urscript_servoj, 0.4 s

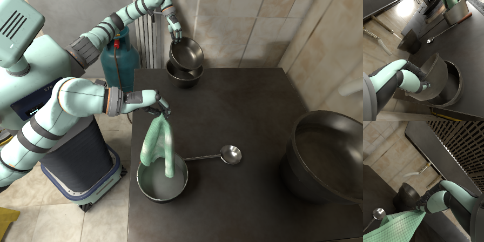R joints 115 28 -44 75 79 -67 46, 622 136 1184, 39 42 -82, 56 60 57, 0, tips 12 32 105, 18 39 104, 3 42 106. L joints -39 65 87 99 140 -106 6, 274 606 1003, 10 -1 -100, -98 15 -10, 0, tips 13 -35 104, 17 -45 105, 3 -43 106. Torso joints 132. Camera 845 -116 1613, -33 49 -81, 77 63 7
servoj([2.0020, 0.4876, -0.7630, 1.3020, 1.3837, -1.1711, 0.8006]) # right
rq_move(255) # right
set_thumb([0.012, 0.032, 0.105]) # right
set_index([0.018, 0.039, 0.104]) # right
set_middle([0.003, 0.042, 0.106]) # right
servoj([-0.6727, 1.1284, 1.5237, 1.7199, 2.4501, -1.8473, 0.1088]) # left
rq_move(255) # left
set_thumb([0.013, -0.035, 0.104]) # left
set_index([0.017, -0.045, 0.105]) # left
set_middle([0.003, -0.043, 0.106]) # left
set_torso([0.132])

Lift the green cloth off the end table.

servoj([2.0089, 0.4802, -0.7663, 1.2973, 1.3803, -1.1739, 0.8052]) # right
set_thumb([0.017, 0.068, 0.085]) # right
set_index([0.015, 0.018, 0.092]) # right
set_middle([0.005, 0.028, 0.098]) # right
servoj([-0.6678, 1.1228, 1.5214, 1.7058, 2.4534, -1.8496, 0.0985]) # left
set_thumb([0.015, -0.063, 0.089]) # left
set_index([0.016, -0.024, 0.093]) # left
set_middle([0.005, -0.027, 0.096]) # left
